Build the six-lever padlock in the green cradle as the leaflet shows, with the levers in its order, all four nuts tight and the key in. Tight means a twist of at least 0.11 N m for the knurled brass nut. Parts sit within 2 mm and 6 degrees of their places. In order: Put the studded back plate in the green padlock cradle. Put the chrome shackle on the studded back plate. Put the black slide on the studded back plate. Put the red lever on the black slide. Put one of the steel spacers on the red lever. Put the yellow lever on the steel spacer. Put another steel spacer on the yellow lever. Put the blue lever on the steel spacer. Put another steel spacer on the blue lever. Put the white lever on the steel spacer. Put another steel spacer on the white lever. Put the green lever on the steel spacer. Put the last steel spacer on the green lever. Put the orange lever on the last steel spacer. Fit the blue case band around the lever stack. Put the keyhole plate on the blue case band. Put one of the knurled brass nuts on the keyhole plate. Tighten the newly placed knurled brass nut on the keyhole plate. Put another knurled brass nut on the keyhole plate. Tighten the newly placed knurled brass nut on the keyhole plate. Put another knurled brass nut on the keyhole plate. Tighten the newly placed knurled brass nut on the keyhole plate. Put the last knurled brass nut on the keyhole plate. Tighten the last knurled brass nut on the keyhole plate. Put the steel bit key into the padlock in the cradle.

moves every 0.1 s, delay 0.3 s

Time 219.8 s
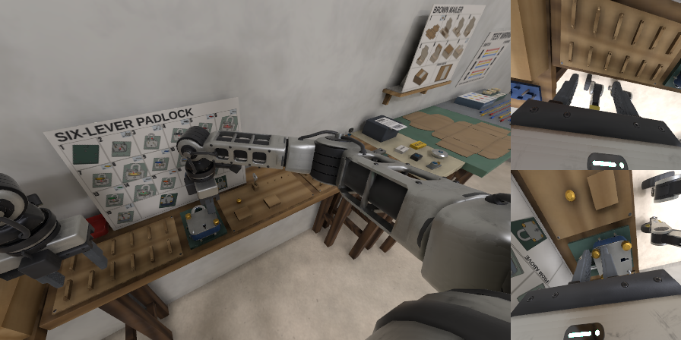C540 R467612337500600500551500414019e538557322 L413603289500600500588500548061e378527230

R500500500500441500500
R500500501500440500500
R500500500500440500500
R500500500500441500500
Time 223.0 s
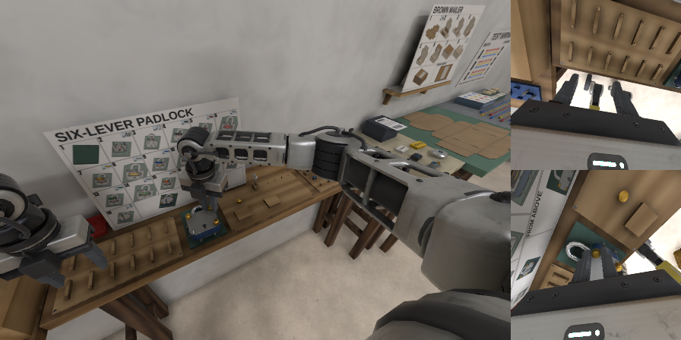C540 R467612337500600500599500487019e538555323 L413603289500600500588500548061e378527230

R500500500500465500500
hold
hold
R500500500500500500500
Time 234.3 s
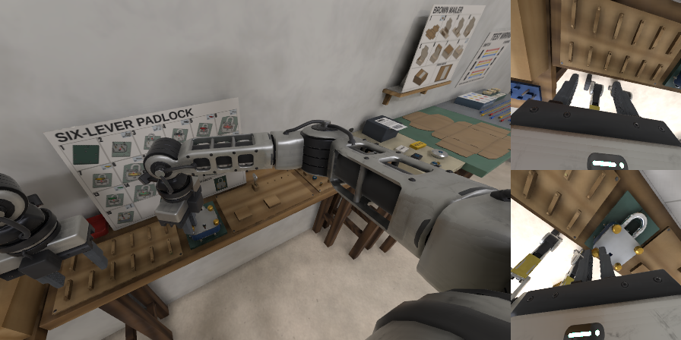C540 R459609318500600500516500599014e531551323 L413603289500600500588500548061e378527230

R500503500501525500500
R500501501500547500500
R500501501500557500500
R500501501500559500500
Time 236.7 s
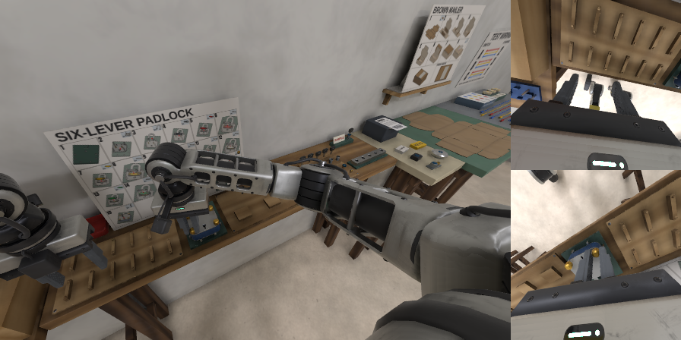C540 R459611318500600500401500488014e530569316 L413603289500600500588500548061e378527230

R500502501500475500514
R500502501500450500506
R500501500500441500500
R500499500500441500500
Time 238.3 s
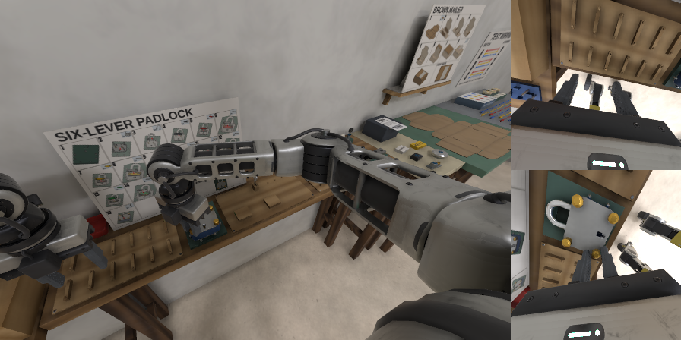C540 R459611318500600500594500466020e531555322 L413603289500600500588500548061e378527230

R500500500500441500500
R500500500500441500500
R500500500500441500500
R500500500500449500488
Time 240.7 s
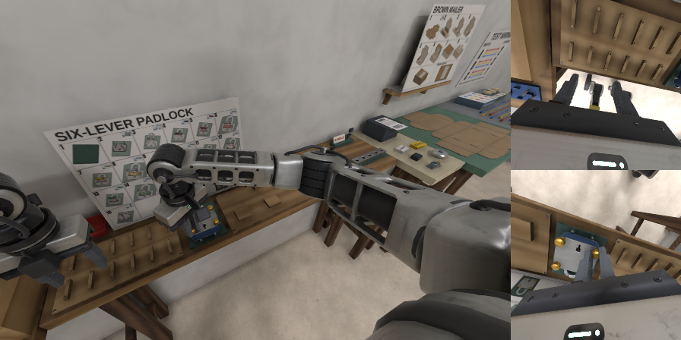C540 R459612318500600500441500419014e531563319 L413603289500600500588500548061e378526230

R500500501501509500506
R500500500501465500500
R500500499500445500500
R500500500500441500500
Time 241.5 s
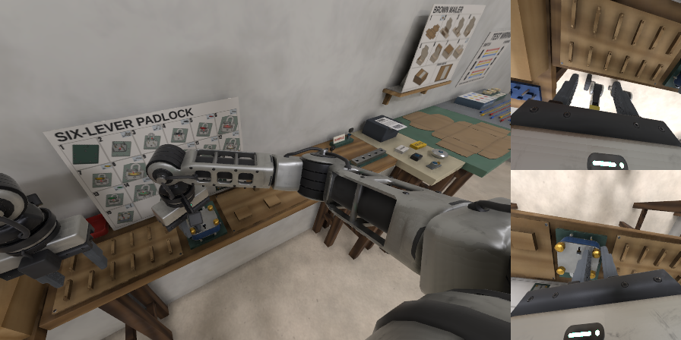C540 R459612319500600501446501416020e531564318 L413603289500600500588500548061e378527230

R500500500500441500500
R500500500500441500500e500494502
R500500500499441500500
R500500500499441500500
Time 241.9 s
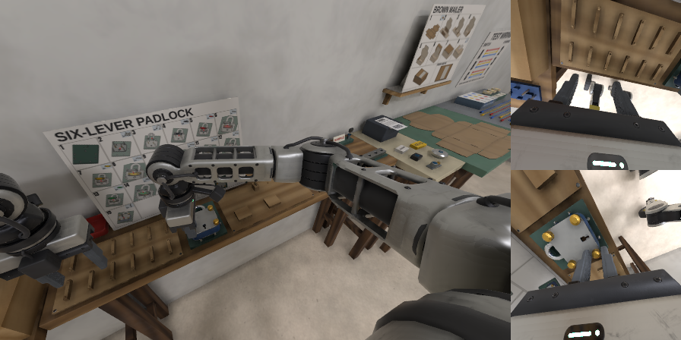C540 R459612318500600500532500405020e531559320 L413603289500600500588500548061e378527230

R500500500500441500500
R500500500500440500500
R500500500500440500500
R500500500500441500500
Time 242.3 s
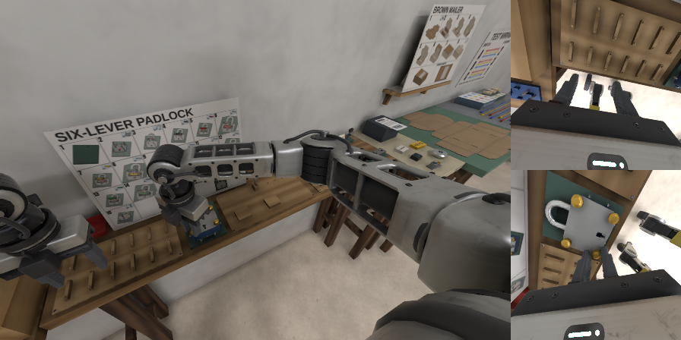C540 R459612318500600500594500465020e531556321 L413603289500600500588500548061e378527230

R500499500500441500500
R500499500500441500500
R500500500500441500500
R500500500500445500500
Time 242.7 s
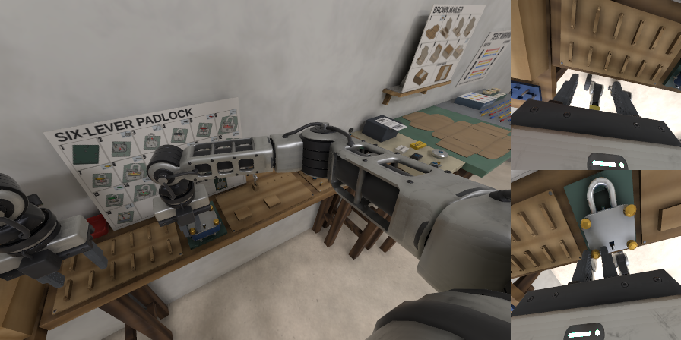C540 R459612318500600500585500552020e531552322 L413603289500600500588500548061e378527230

R500500500500465500500
R500500500
hold
hold
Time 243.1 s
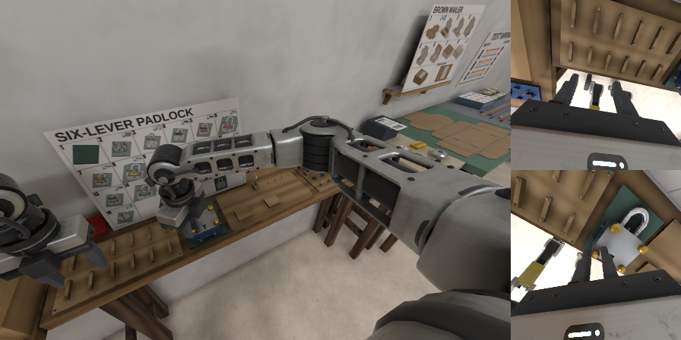C540 R459612318500600500520500598020e531549323 L413603289500600500588500548061e378527230

R500500500500525500488
R500500500500550500500
R500500501500559500500e501510498
R500500501500559500500
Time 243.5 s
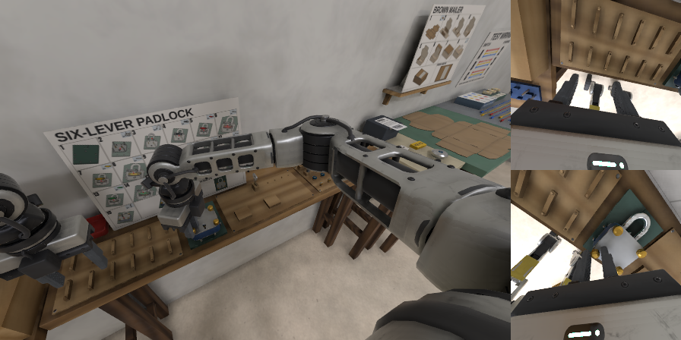C540 R459612318500600500520500598017e531549323 L413603289500600500588500548061e378527230

R500501501500559500500
R500501501500559500500
R500501501500560500500
R500501500500560500500
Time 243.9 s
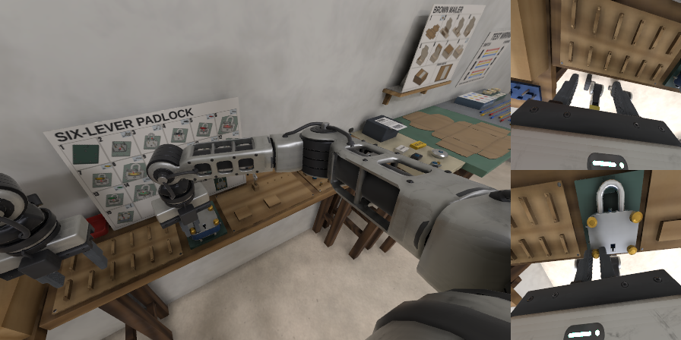C540 R459612318500600500588500547014e531552323 L413603289500600500588500548061e378527230

R500501500500559500500
R500501500500559500500
R500501501500559500500
R500501501500559500500e500511496
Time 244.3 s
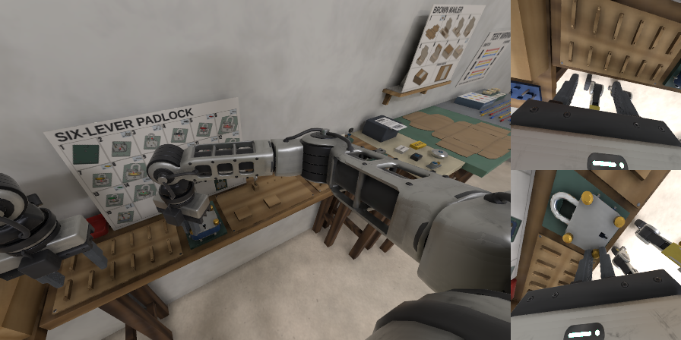C540 R459612318500600500592500460014e531555322 L413603289500600500588500548061e378527230

R500501501500560500500
R500501501500560500500
R500501501500559500500
R500501501500559500500
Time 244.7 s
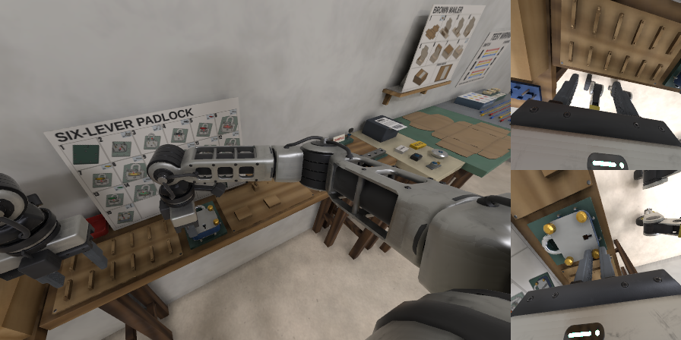C540 R459612318500600500527500404014e531559321 L413603289500600500588500548061e378527230

R500501501500559500500
R500501501500559500500e498514493
R500501501500560500500
R500501501500552500515
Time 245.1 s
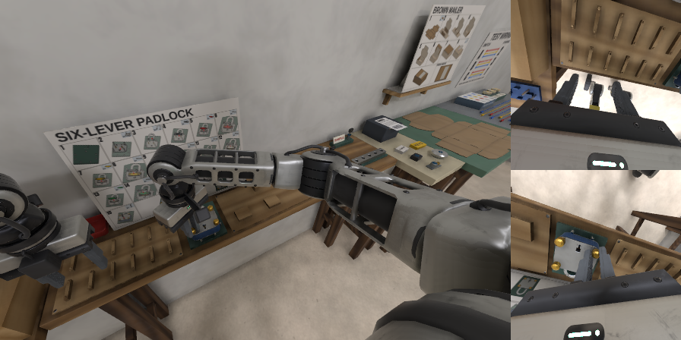C540 R459612318500600500441500419014e531563319 L413603289500600500588500548061e378527230

R500501501500510500505
R500501500500465500500
R500499500500444500500
R500499500500440500500
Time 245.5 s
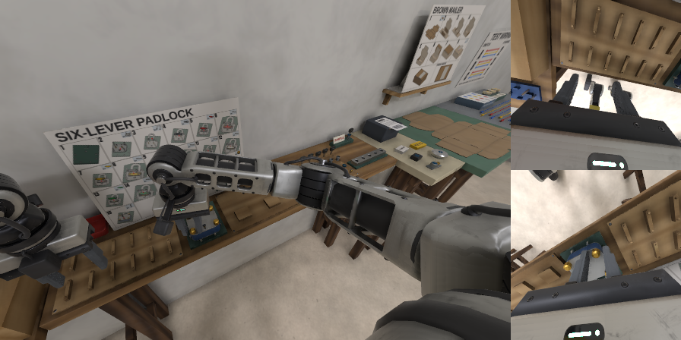C540 R459612318500600500402500482029e531568316 L413603289500600500588500548061e378527230

R500500500500441500500
R500500499500441500500
R500500500500441500500
R500500500500441500500
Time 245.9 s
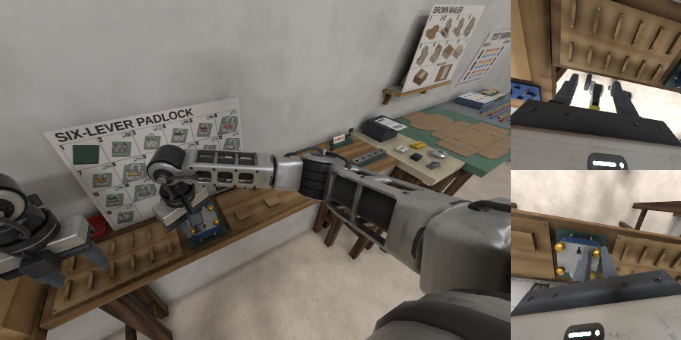C540 R459612319500600500446500416019e531564318 L413603289500600500588500548061e378527230

R500500500500441500500
R500500500500440500500e500494502
R500500500499440500500
R500500500500441500500
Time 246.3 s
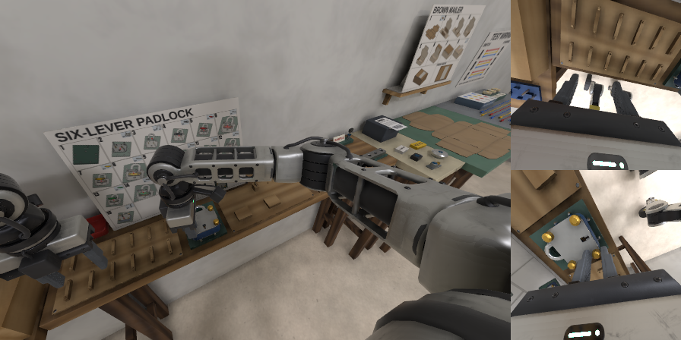C540 R459612318500600500532500405019e531559320 L413603289500600500588500548061e378527230

R500500500500441500500
R500499500500441500500
R499499500500441500500
R500500500500441500500
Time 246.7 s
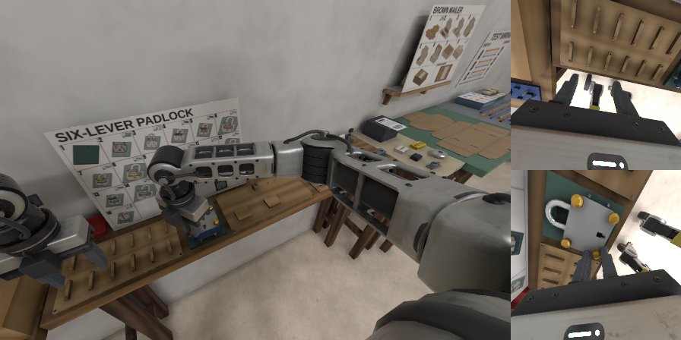C540 R459612318500600500594500466019e531556322 L413604289500600500588500548061e378527230

R500500500500441500500
R500500500500449500488
R500500500500490500500
R500500501500535500500
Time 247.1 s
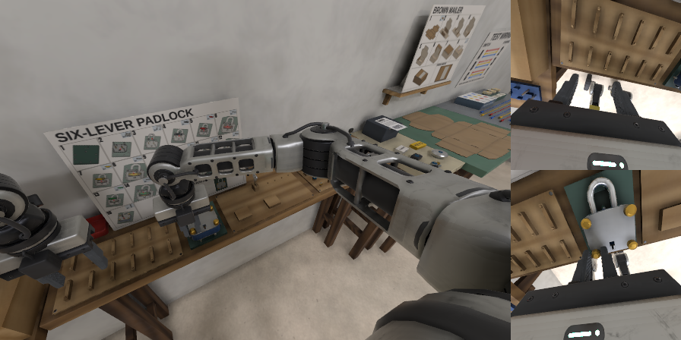C540 R459612318500600500586500552019e531552323 L413604289500600500588500548061e378527230

R500500501500555500500e500509498
R500500500500559500500
R500500500500560500500
R500500500500559500500
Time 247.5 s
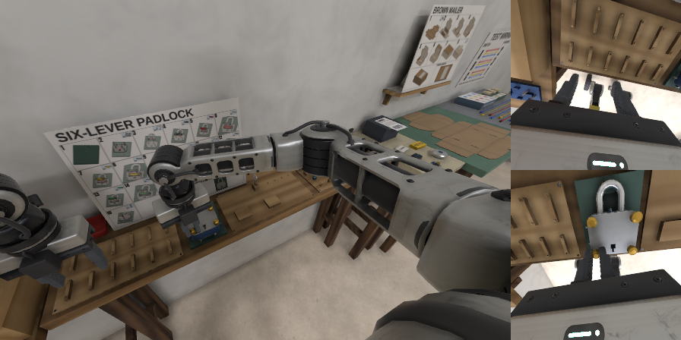C540 R459612318500600500588500547014e531551323 L413604289500600500588500548061e378527230

R500500500500559500500
R500500500500560500500
R500500500500559500500
R500500500500559500500
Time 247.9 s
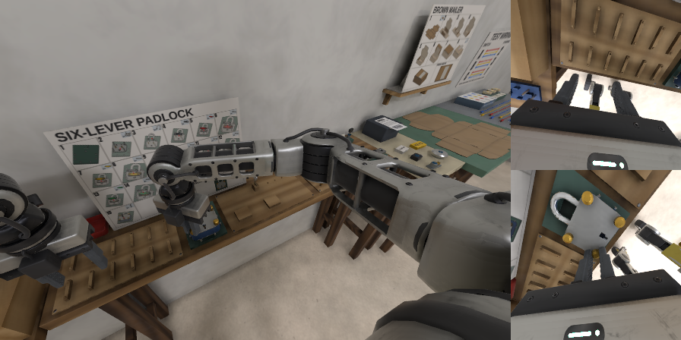C540 R459612318500600500592500461014e531555322 L413603289500600500588500548061e378527230

R500500500500559500500e500512496
R500500501500560500500
R499500501500560500500
R499500501500559500500
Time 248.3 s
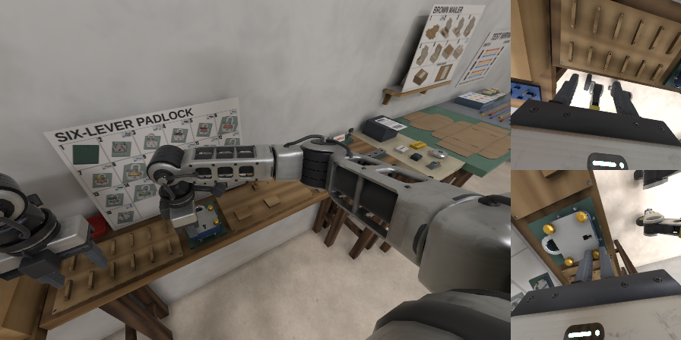C540 R459612318500600500527500404014e531558321 L413603289500600500588500548061e378527230

R500501501500559500500
R500501501500559500500
R500500501500559500500
R500500501500556500500e498513492
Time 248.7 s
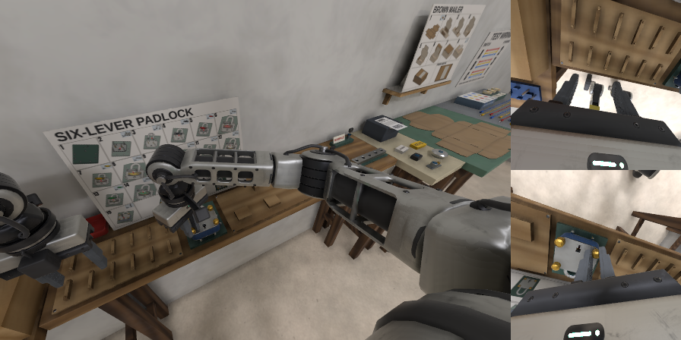C540 R459612318500600500441500419014e531562319 L413603289500600500588500548061e378526230

R500501501501535500500
R500500501501512500500
hold
hold
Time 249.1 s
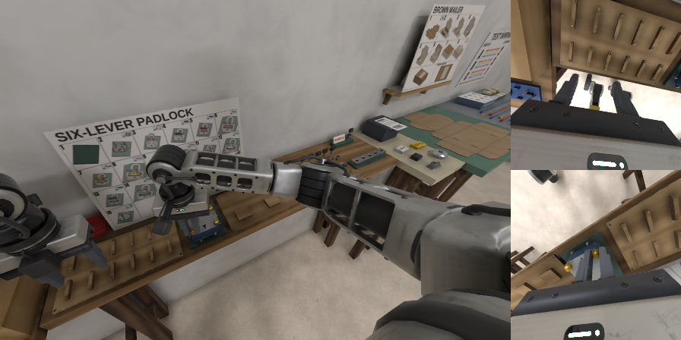C540 R459612318500600500401500489014e531568316 L413603289500600500588500548061e378527230

R500500501500475500515
R500500501500450500506
R500500500500441500500
R500500500500440500500
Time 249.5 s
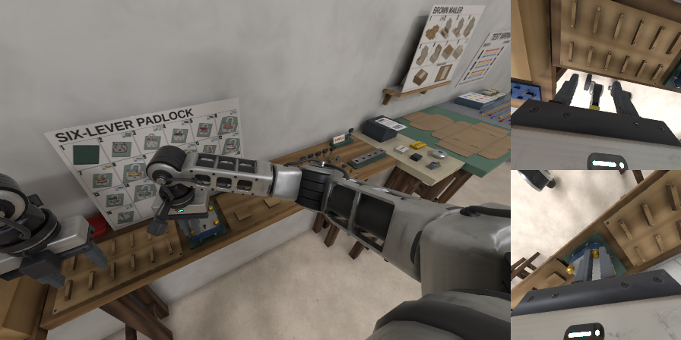C540 R459612318500600500401500489016e530569316 L413604289500600500588500548061e378527230

R500500500500440500500
R500500500500441500500
R500500500500441500500
R500500500500441500500
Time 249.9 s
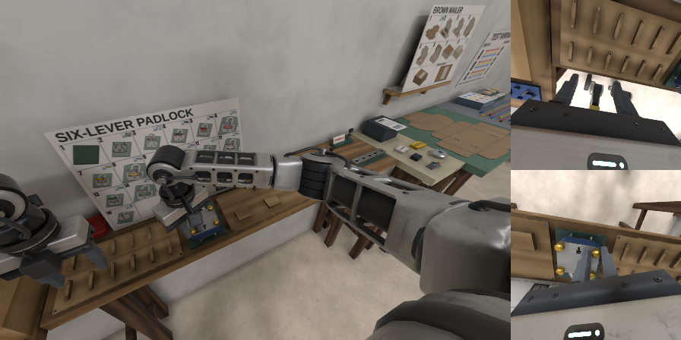C540 R459612318500600500446500416020e531564318 L413604289500600500588500548061e378527230

R500500500499441500500e501493503
R500500500499441500500
R500500500500441500500
R500500500500440500500
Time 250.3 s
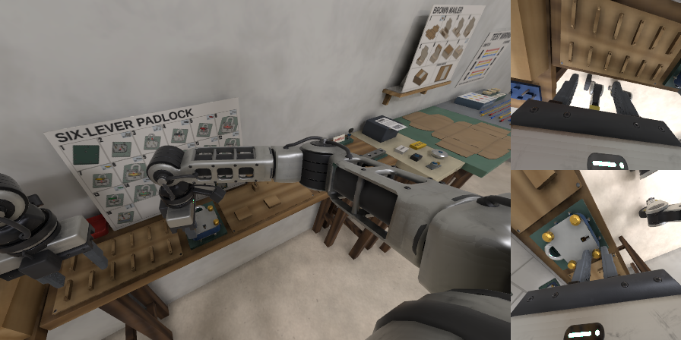C540 R459612318500600500532500405020e531559320 L413604289500600500588500548061e378527230

R500500500500440500500
R500500500500441500500
R500499500500441500500
R500500500500441500500
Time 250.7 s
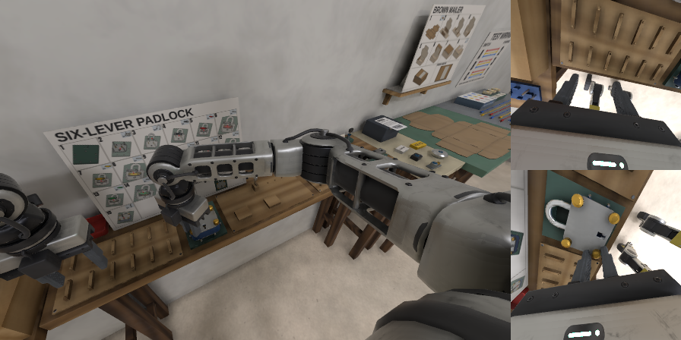C540 R459612318500600500594500466020e531555322 L413603289500600500588500548061e378527230

R500500500500441500500
R500500500500449500488
R500500500500490500500
R500500500500535500500e500508498
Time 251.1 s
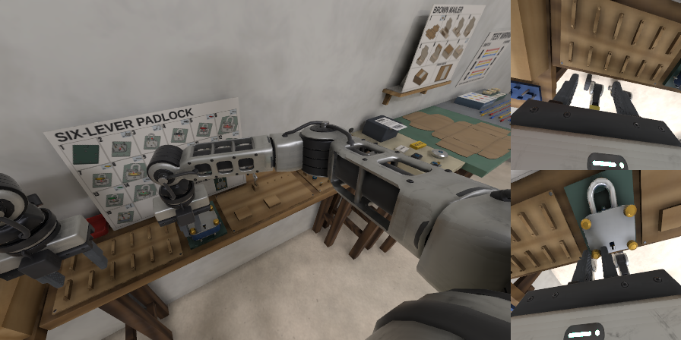C540 R459612318500600500585500552020e531551323 L413603289500600500588500548061e378527230

R500500500500556500500
R500500500500559500500
R500500500500559500500
R500500500500559500500
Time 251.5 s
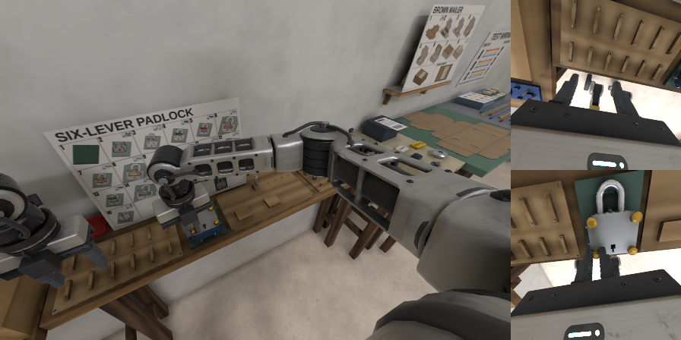C540 R459612318500600500588500547013e531552323 L413603289500600500588500548061e378527230

R500500500500560500500
R499500500500560500500
R499500500500559500500
R499500500500559501500
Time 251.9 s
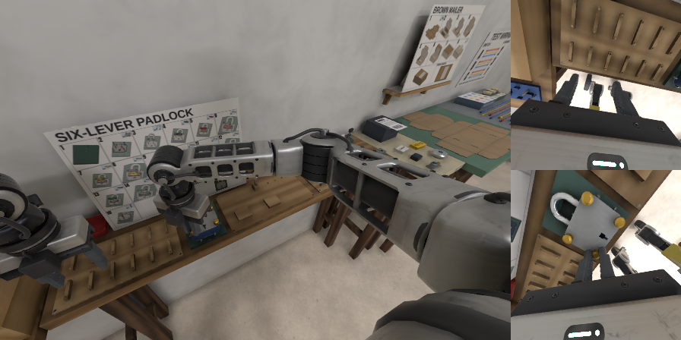C540 R459612318500600500592500461013e531555322 L413603289500600500588500548061e378527230

R499500500500559501500
R499500500500559500500
R499500501500559500500e499512495
R499500501500560500500
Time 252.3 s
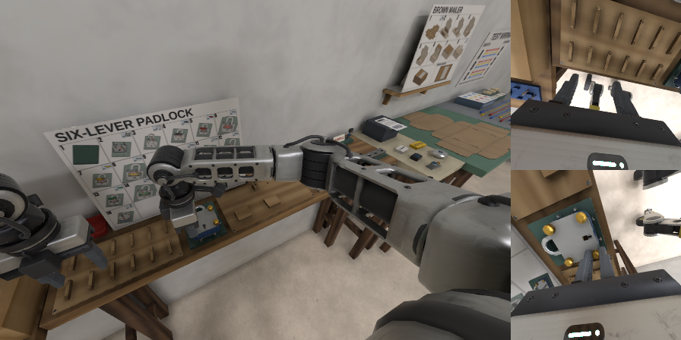C540 R459612318500600500527500404013e531558321 L413603289500600500588500548061e378527230

R499500501501560500500
R499500501501559500500
R499500501501559500500
R499500501501551500515
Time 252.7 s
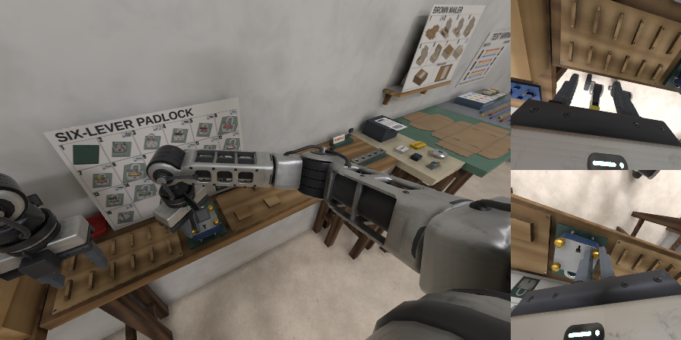C540 R459612318501600499441500419013e531563319 L413603289500600500588500548061e378527230

R500500501500510500506
R500500501500465500500
R500500501500445501500
R500500500500441500500e502492504
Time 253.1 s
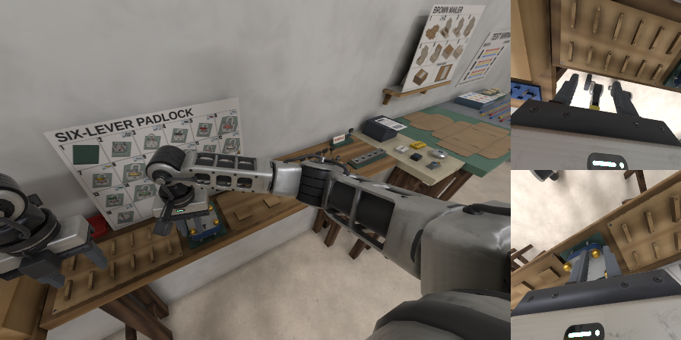C540 R459612318500600500402500481028e530567317 L413603289500600500588500548061e378527230

R500500500500440500500
R500500499500440500500
R500500500500441500500
R500500500500441500500
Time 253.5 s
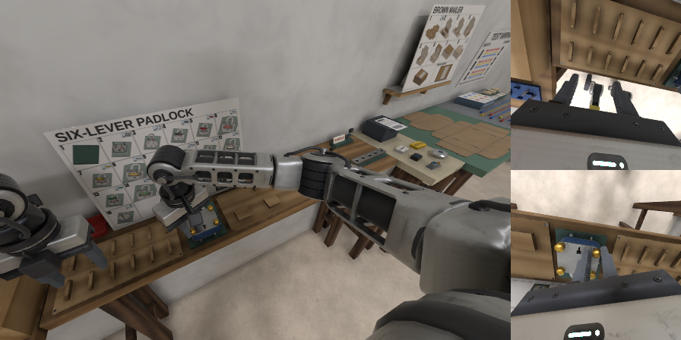C540 R459612318500600500446500416019e531563318 L413603289500600500588500548061e378527230

R500500501500441500500
R500500500500441500500
R500500500499441500500
R500500500499441500500
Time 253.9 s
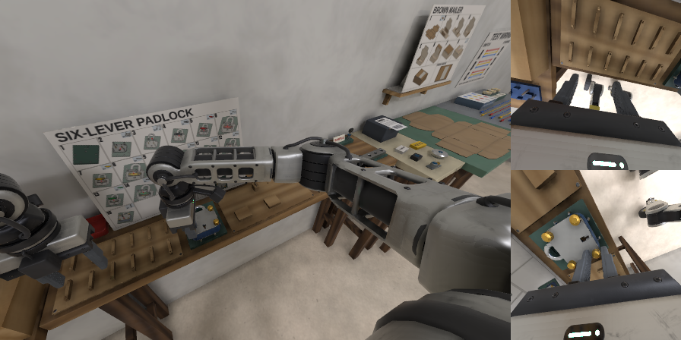C540 R459613318500600500532500405019e531559320 L413603289500600500588500548061e378527230

R500500500500441500500
R500499500500441500500
R500499500500441500500
R500500500500440500500
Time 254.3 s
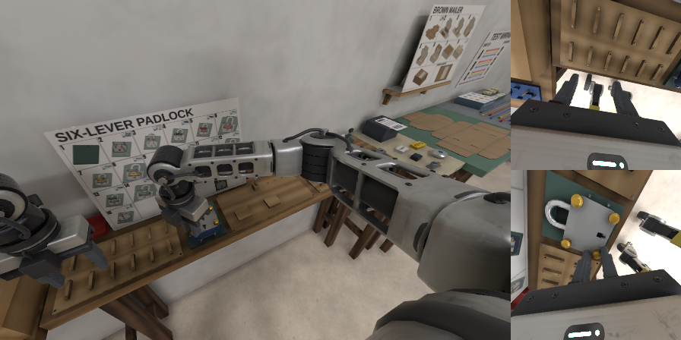C540 R459613318500600500594500466019e531555322 L413603289500600500588500548061e378527230

R500500500500440500500
R500500500500449500488
R500500500500491500500e502502500
R500500500500535500500
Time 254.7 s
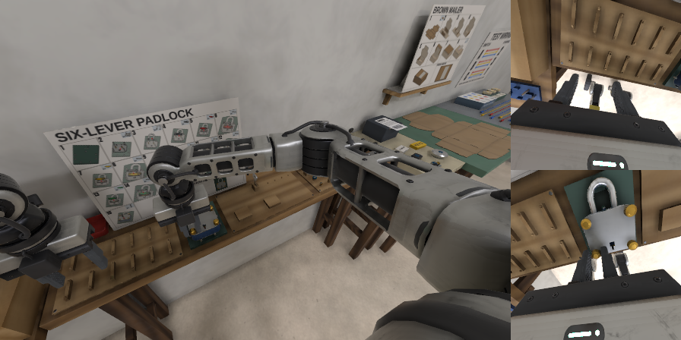C540 R459612318500600500585500552019e531551323 L413603289500600500588500548061e378527230

R500500500500555500500
R500500500500559500500
R500500500500560500500
R500500500500560500500
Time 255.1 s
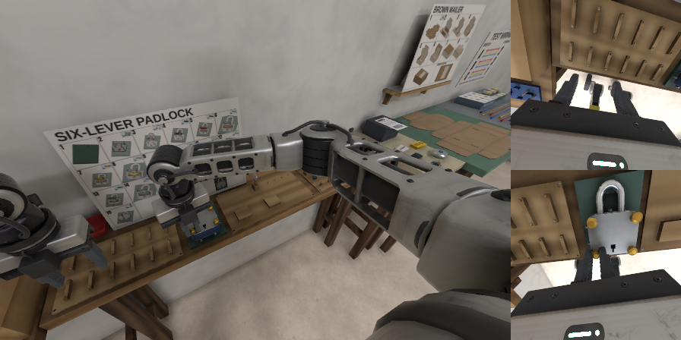C540 R459612318500600500588500547014e531551323 L413603289500600500588500548061e378527230

R500500500500559500500
R500500500500559500500e502510497
R499500500500559500500
R499500500500559500500
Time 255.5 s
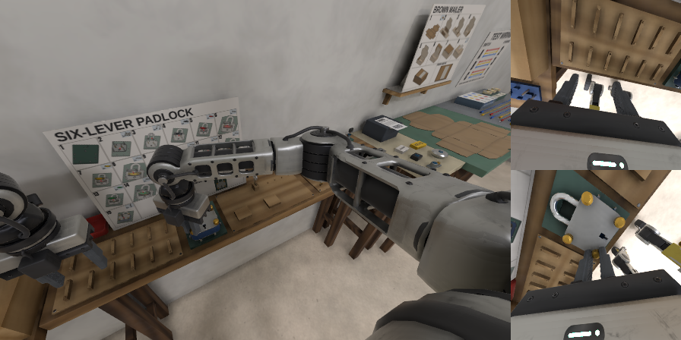C540 R459612318500600500592500460014e531554322 L413603289500600500588500548061e378526230

R499500500500560501500
R499500500500560501500
R499500501500559500500
R499500501500559500500e499513494
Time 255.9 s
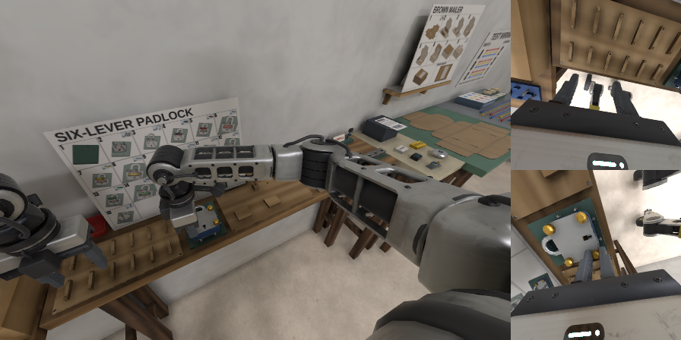C540 R459612318501600500527500404014e531558321 L413603289500600500588500548061e378527230

R499500501500559500500
R499501501501559500500
R499501501501560500500
R499500501501556500500
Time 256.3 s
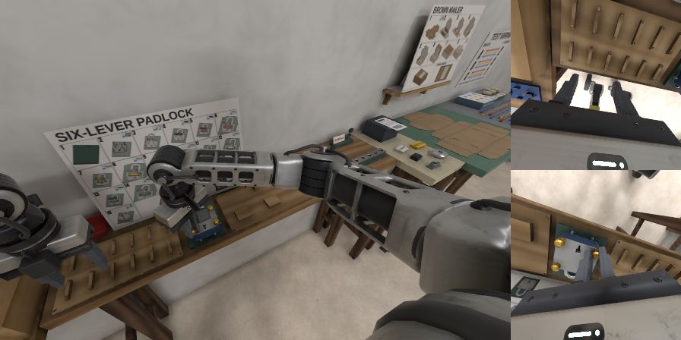C540 R459612318500600499441500419014e531563319 L413603289500600500588500548061e378527230

R500500501500534500500
R500500501500512500500
hold
hold
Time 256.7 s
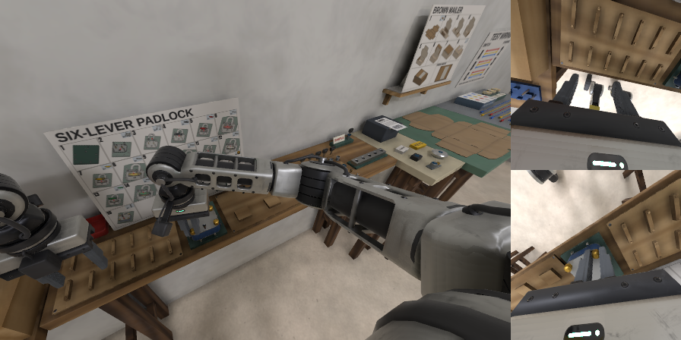C540 R459612318500600500401500489014e531567316 L413604289500600500588500548061e378527230

R500500501500475500515
R500500501500450500506
R500500501500441500500
R500500500500440500500
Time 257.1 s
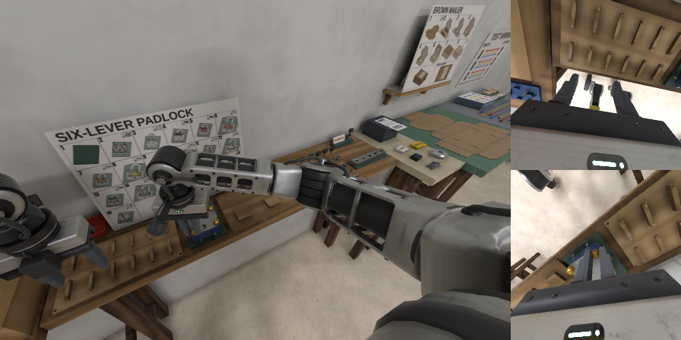C540 R459612318500600500401500489014e530568316 L413603289500600500588500548061e378527230

R500500500500441501500
R500500500500441501500
R500500500500440500500
R500500500500441500500e500493503
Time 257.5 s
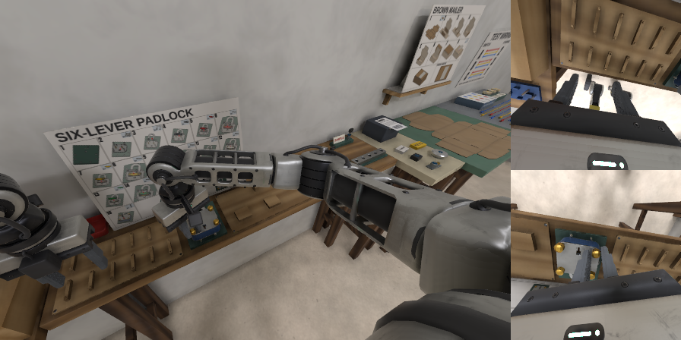C540 R459613318500600500446500416020e531563319 L413603289500600500588500548061e378527230

R500500500500441500500
R500500500500441500500
R500500501500441500500
R500500500500441500500
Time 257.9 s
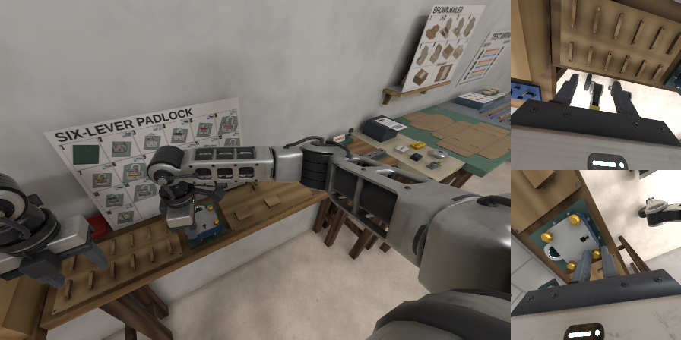C540 R459612318500600500532500405020e531558321 L413603289500600500588500548061e378526230

R500500500500441500500
R500500500500440500500
R500500500500440500500
R500499500500441500500
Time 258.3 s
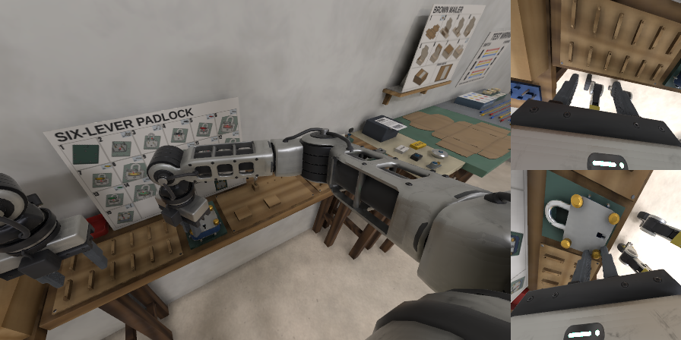C540 R459612318500600500594500465020e531555322 L413603289500600500588500548061e378527230

R500500500500441500500
R500500500500449500480
R500500500500490500500
R500500500500535500500
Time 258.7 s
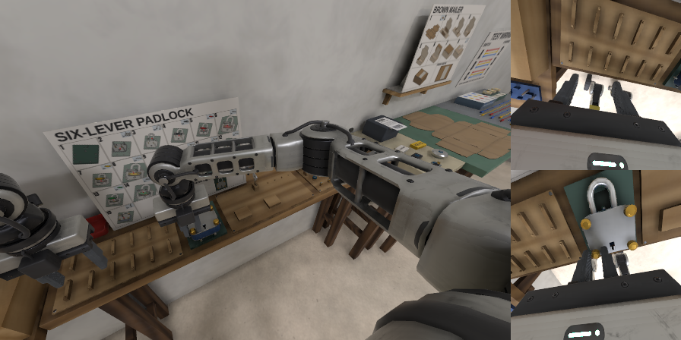C540 R459612318500600500585500552020e531551323 L413603289500600500588500548061e378527230

R500499500500556500500e500509498
R500499500500559500500
R500499500500559500500
R500499500500560500500
